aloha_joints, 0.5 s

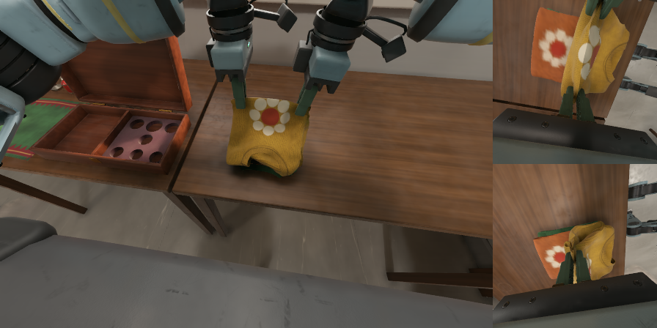R joints 148 23 -96 90 110 -87 157, 545 -67 886, 0 9 -100, -100 2 0, 7. L joints 137 22 -81 88 101 -98 -22, 548 64 888, -1 -9 -100, -100 2 0, 8. Torso joints 230. Base. Head 8 57. Camera 237 10 1115, 54 8 -84, 14 -99 0
[2.391, 0.381, -1.414, 1.540, 1.759, -1.714, -0.391, 0.07, 2.579, 0.400, -1.677, 1.568, 1.928, -1.524, 2.744, 0.06, 0.230, 0.000, 0.000, 0.000, 0.138, 0.993]

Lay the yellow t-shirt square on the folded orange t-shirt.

[2.352, 0.357, -1.435, 1.465, 1.706, -1.685, -0.463, 0.07, 2.532, 0.375, -1.703, 1.491, 1.892, -1.497, 2.689, 0.04, 0.229, 0.000, 0.000, 0.000, 0.135, 0.993]
